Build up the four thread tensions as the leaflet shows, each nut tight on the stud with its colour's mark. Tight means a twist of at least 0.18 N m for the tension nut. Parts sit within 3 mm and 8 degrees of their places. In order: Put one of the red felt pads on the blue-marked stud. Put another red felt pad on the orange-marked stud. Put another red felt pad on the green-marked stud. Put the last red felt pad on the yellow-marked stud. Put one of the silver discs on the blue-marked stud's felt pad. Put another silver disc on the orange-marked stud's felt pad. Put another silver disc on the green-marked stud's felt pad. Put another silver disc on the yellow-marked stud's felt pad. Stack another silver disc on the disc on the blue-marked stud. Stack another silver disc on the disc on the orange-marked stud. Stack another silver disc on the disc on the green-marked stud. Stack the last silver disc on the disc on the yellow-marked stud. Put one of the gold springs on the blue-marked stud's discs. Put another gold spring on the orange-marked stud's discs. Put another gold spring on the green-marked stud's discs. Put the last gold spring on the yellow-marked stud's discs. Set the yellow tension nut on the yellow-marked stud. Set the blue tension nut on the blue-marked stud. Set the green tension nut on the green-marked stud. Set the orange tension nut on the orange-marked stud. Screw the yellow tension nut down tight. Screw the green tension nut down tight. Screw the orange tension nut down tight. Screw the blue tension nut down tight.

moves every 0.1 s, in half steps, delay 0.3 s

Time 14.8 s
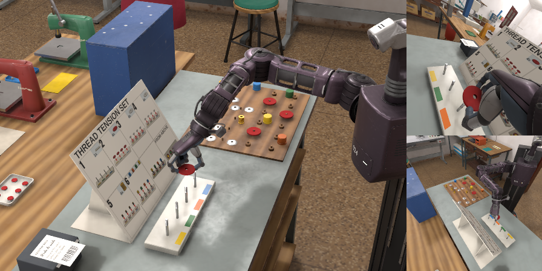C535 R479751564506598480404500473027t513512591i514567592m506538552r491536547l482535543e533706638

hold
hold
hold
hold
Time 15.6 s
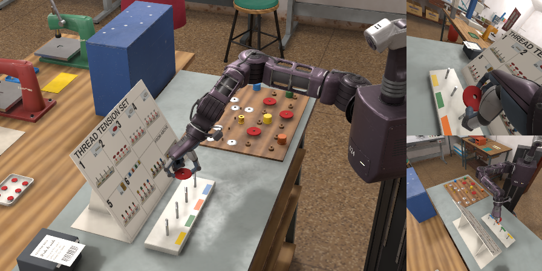C535 R478751562506598480404500471027t513512591i514567592m506538552r491536547l482535543e531706637

R517494539500520500500
R522512551500528500500
R523526555500530500500
R521534555500530500500
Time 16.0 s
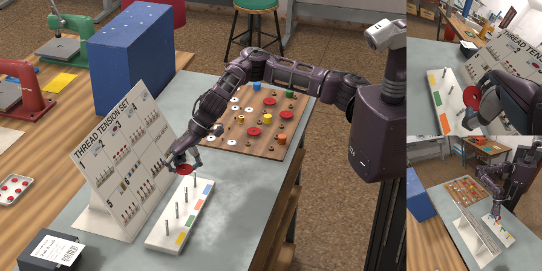C535 R480749565505598479403500477027t513512591i514567592m506538552r491536547l482535543e532705639

R520540551502528500500
R518542542502524500500
R511540528500514500500
R507532514500508498500
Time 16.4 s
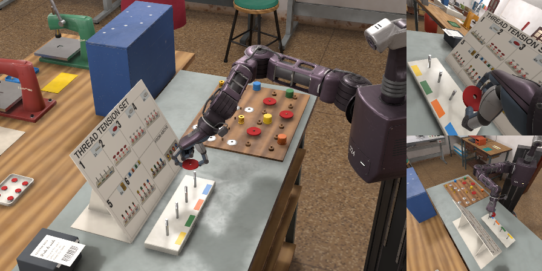C535 R484755577500598479400500499027t513512591i514567592m506538552r491536547l482535543e536708648

R505518505
hold
R502500499
hold
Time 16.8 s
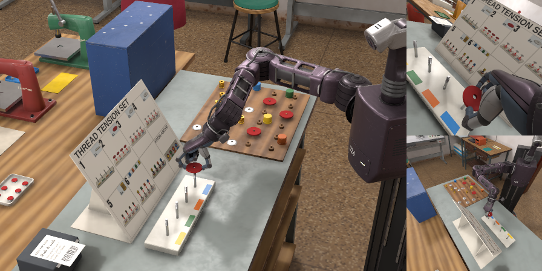C535 R486763583498598479400500509027t513512591i514567592m506538552r491536547l482535543e539712652

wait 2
R501500494
R502502492e497494495
R503504495
R503506497
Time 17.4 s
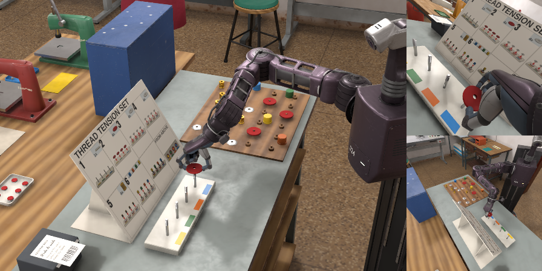C535 R486763583498598479400500509027t513512591i514567592m506538552r491536547l482535543e539712652

R502510499
R500512498
hold
R502502499
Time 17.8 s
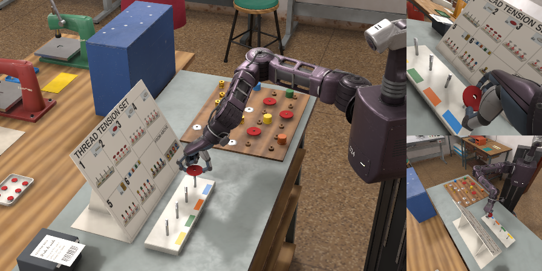C535 R486765582498598479400500509027t513512591i514567592m506538552r491536547l482535543e538712651

hold
hold
R502528499
R500554498500500502500
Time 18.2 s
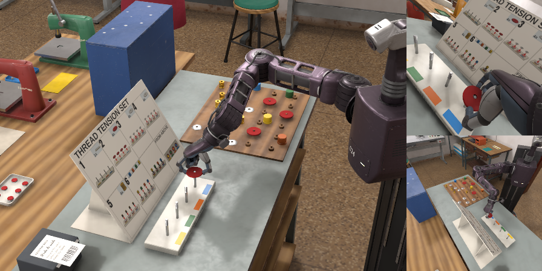C535 R486766582498598479400500509027t513512591i514567592m506538552r491536547l482535543e538713651

R500560498
R502546499t501507499i500491497
R502524499t500502500i500497500
R502502499t500499500i500501500
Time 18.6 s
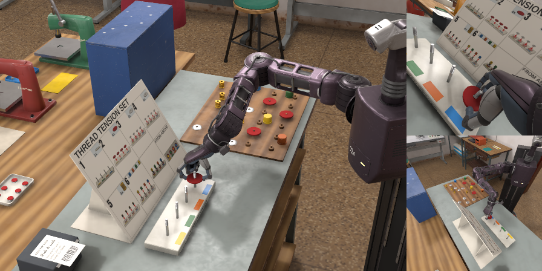C535 R486773582498598479400500509027t513512591i514567592m506538552r491536547l482535543e538716650

Rt499497501i500503501
R502492500t498500500i501500500
R500492500t499498500i500502500
R500492498t500495505i500507507m500499502r500500501l500500501
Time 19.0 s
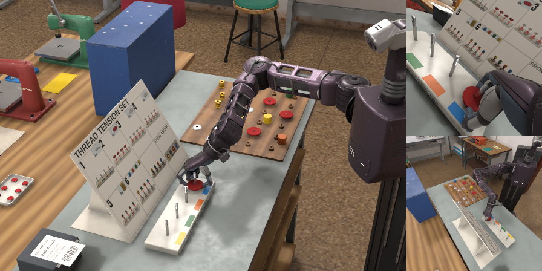C535 R486778582498598479400500509030t513511591i513568592m506538552r491536547l482535543e537719650

Rt501492507i500508507m500499505r500500503l500499504
Ri500505505r500499504
Rt500497502m500500505r500498506l501498503
Rm500500505l501499503
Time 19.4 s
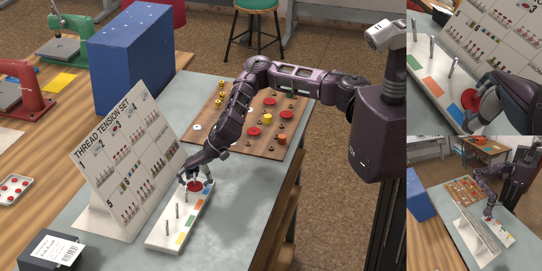C535 R486776582498598479400500509037t512506595i513574597m506537553r491536548l482535543e538718650

Rm500500504l501499502 E498501
Rm500500503 E481511
Rr500500501l500500501 E451528
E418547
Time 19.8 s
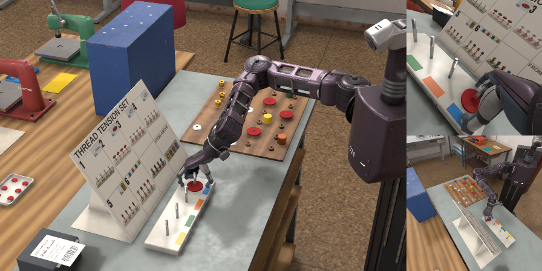C535 R486776582498598479400500509042t513502598i513577599m506537560r491534554l482533548e537718650

E395560
Rl500500501 E389564
E404556
E435537
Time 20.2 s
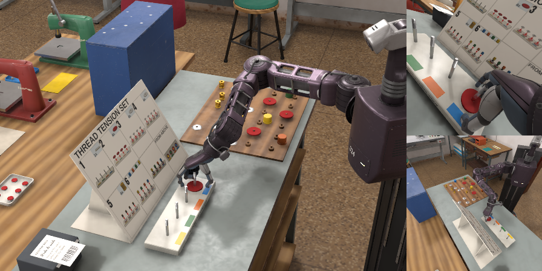C535 R486776582498598479400500509042t513502598i513577599m506537562r491534555l482532549e537718650

hold
hold
hold
hold
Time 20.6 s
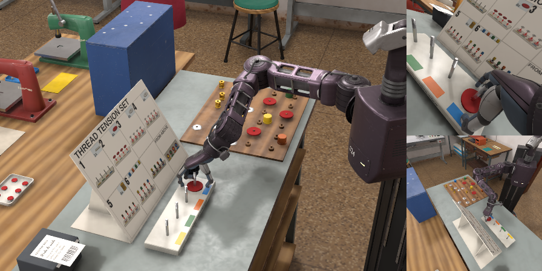C535 R486776582498598479400500509042t513502598i513577599m506537562r491534555l482532550e537718650

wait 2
R502474499
R502446499e502470506
R504418499
R505406502t500502498i499498498
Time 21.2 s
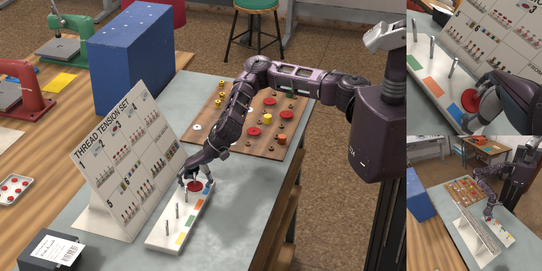C535 R486776582498598479400500509042t513502598i513577599m506537562r491534555l482532550e537718650

R522418528500496500500t500505500i500495500
R539440555502494499500t500501498i500498498
R554470575502492499500t500500499i500500499
R560490586500488500500
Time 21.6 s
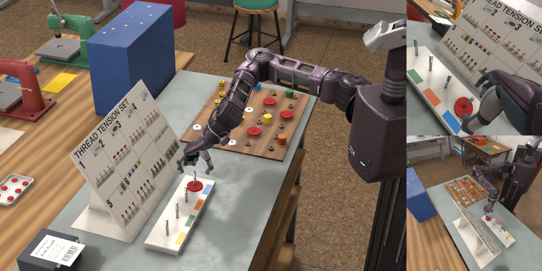C535 R486759583497598479400499509040t513503597i513575598m506537562r491534555l482532550e541710654

R561504588500488500500
R561510588499488498500
R561514588501488497500
R562514589502486499500
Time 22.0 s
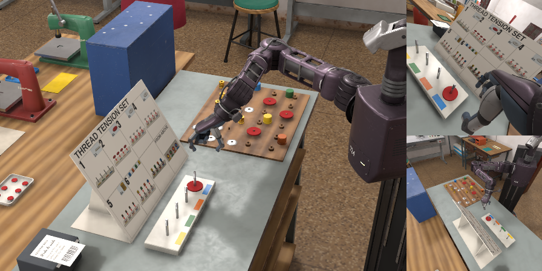C535 R497753600499598479400499502039t513504596i513574597m506537562r491534555l482532550e557711670

R561512588500486500500
R559512588500488500500e624524530
R559514588499488498500e617528518
R558514586501488497500
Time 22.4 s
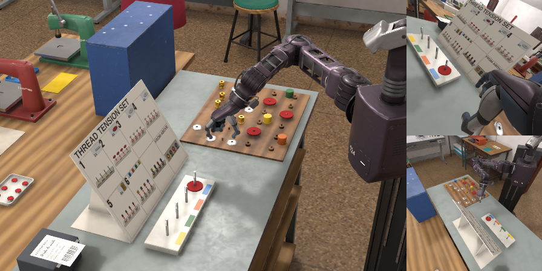C535 R509756617501598479400499494039t513504596i513574597m506537562r491534555l482532550e575714680

R558516586502488499500
R558518585502488499500
R553524578502490499500e582516489
R547528568500492500500
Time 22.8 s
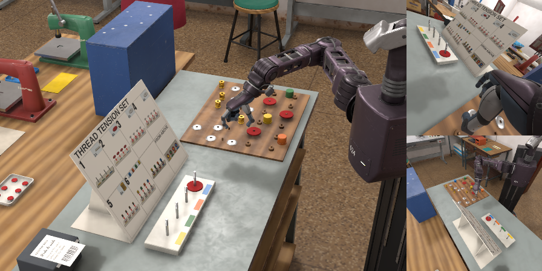C535 R522759636503598479401499485039t513504596i513574597m506537562r491534555l482532550e601719684

R531532546500494500500
R518532527502496499500
R506520510
R501506502
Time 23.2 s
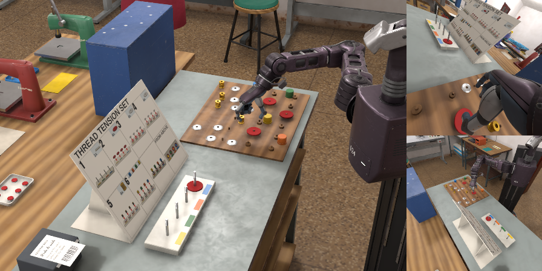C535 R533764653504598479403499478039t513504596i513574597m506537562r491534555l482532550e619722682

hold
hold
hold
hold
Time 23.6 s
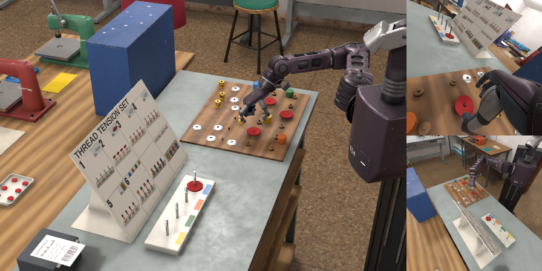C535 R536768657504598480403499476039t513504596i513574597m506537562r491534555l482532550e622723681

R497500497
R497502497
hold
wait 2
R500524496
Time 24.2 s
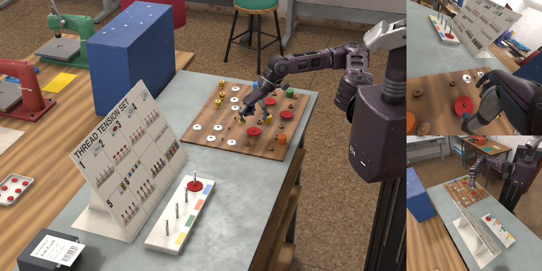C535 R535768657504598480403499476039t513504596i513574597m506537562r491534555l482532550e621723681

R501548493
R502554495e497512499
R501546497e496510500
R499532498e494506500
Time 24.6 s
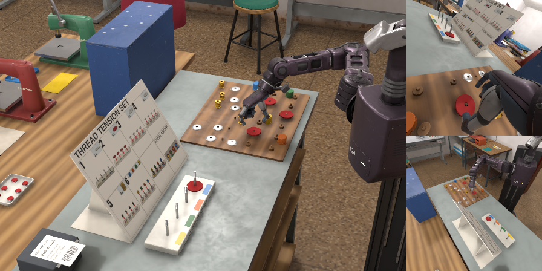C535 R536772656504598480403499476039t513504596i513574597m506537562r491534555l482532550e621723681

R501516497e496504500
R499506498
hold
hold
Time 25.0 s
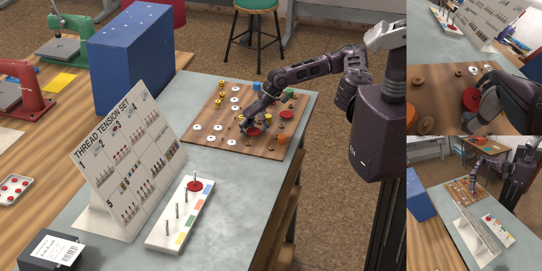C535 R536780656504598480403499476039t513504596i513574597m506537562r491534555l482532550e620725681

Rt500503497i500495494
Rt500505495
Ri500496495
Rt500504497i500496499
Rt500505499i500496500
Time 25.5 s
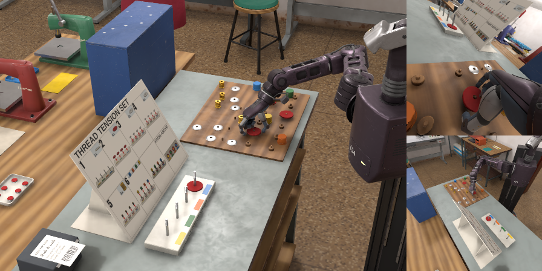C535 R536781656504598480403499476037t513505595i513573596m506537562r491534555l482532550e620725681

Rt500503500i500496500
Rt501512499i502488497m500500498r500500498l501501498
Rt502520496i503481493m500500497
R499498498r500500498
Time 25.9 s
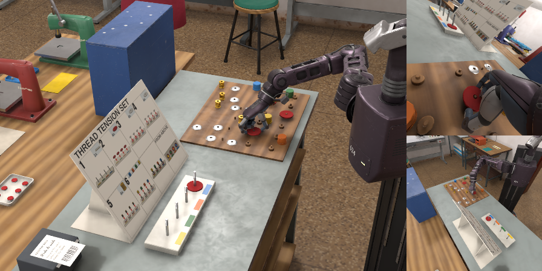C535 R536781656504598480403499476029t513510591i513568592m506537562r491534555l482532550e620725681

R501492497t502518495i503483494m500500497r500500498l501500498
R501484497t501516495i502485495r500500498
R499474496t500514496i502486496m500500497r500500498l500500498
R499468496t500512497i502487497r500500498l500500498
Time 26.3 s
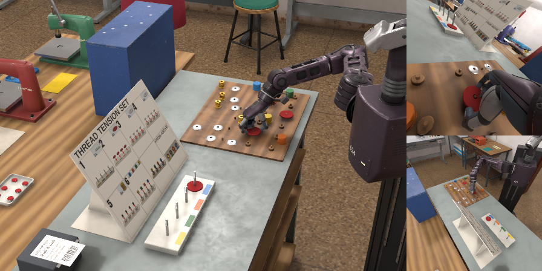C535 R536781656504598480403499476027t513512592i513566591m506537560r491534553l482533548e620725681

R499462498t500511497i502487497m500500497r500500498
R499458498499500498500r500500498l500500498
R499472498t500510497m500500498r500501498
Ri502487496m500501498r500501498l500501499
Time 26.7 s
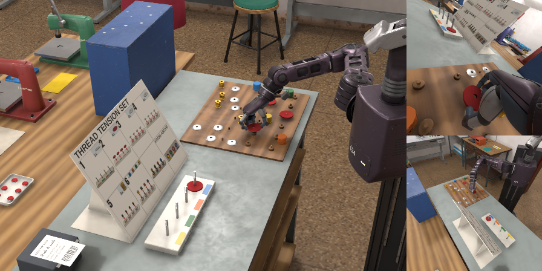C535 R536776656504598480403499476026t513513591i513567591m506537556r491534551l482533546e621724681

Rr500501498l500501499
hold
R498496494e500506500
R491482484e490504502
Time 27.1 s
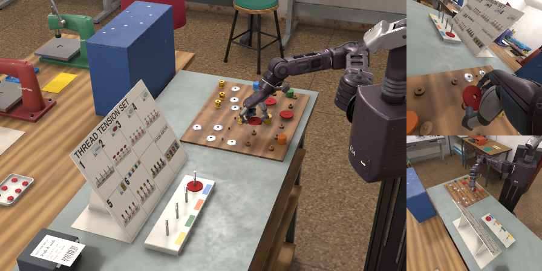C535 R536770656505598480403500476027t514513591i513567592m506537553r492535548l482534544e622722681

R482466471e481498506
R466464447500502500500
R453470426500504500500
R445480412500504500500
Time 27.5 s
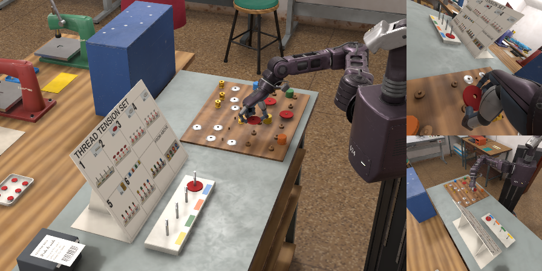C535 R535768654505598480403500476027t514513591i513567592m506538553r492535547l482534543e621723681

R444486408500504500500
R443492407500504500500
R445494406500506500500
R445494406
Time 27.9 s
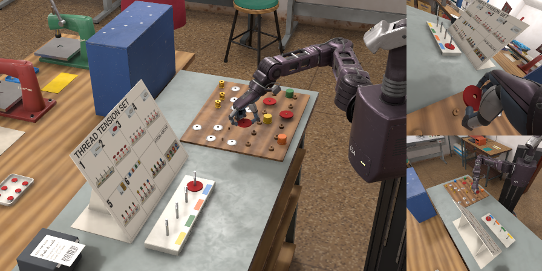C535 R525762639505598480402500478027t514513591i513567592m506538553r492535547l482534543e608720684

R445494406499506503500
R444494408499506503500
R444494408500506500500
R446496408500506500500e398480444
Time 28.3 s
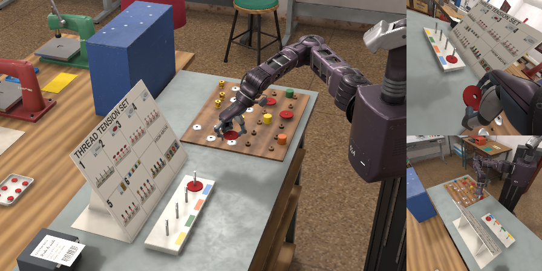C535 R511761617504598480402500482027t514513591i513567592m506538553r492535547l482534543e578715680

R445494406e403478436
R446494409501504502500e411484428
R446494409501506502500e417490423
R446496409498506501500e427490420
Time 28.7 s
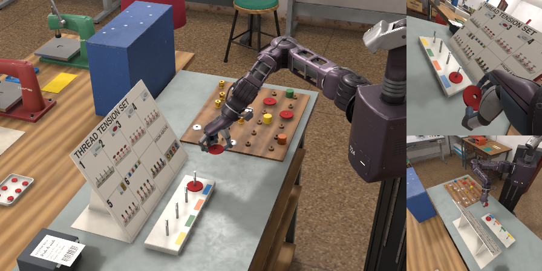C535 R501760600503598479401500486027t514513591i513567592m506538553r492535547l482534543e560712672

R446500409498504501500
R449504417501504502500
R456508427501504502500
R469516445
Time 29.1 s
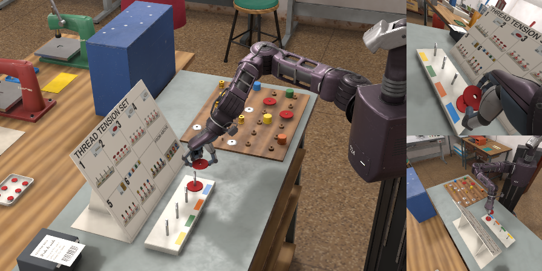C535 R487759578503598479401501489027t514513591i513567592m506538553r492535547l482534543e538709651

R482522466
R492514486
hold
hold
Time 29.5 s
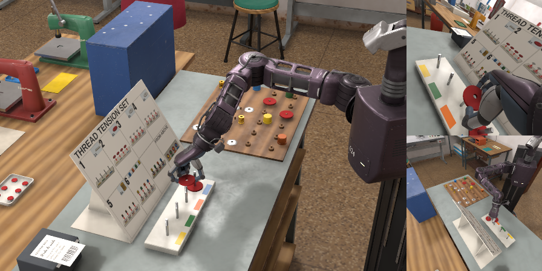C535 R480762566502598480400501491027t514513591i513567592m506538553r492535547l482534543e532710640

hold
R502500499
hold
R504500500
hold
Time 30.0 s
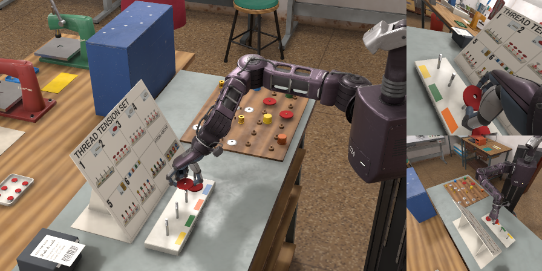C535 R479763565502598479400500491027t514513591i513567592m506538553r492535547l482534543e531711638

hold
hold
R504502499
R504506499
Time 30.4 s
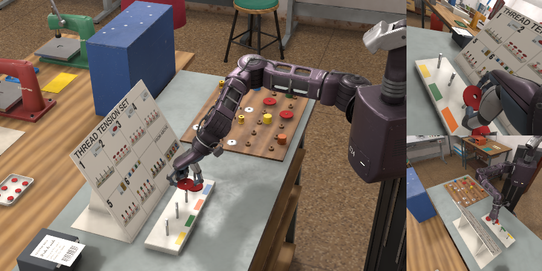C535 R480764566502598479400500491027t514513591i513567592m506538553r492535547l482534543e531711638

R504512499
R502512499
R502508499
hold
hold
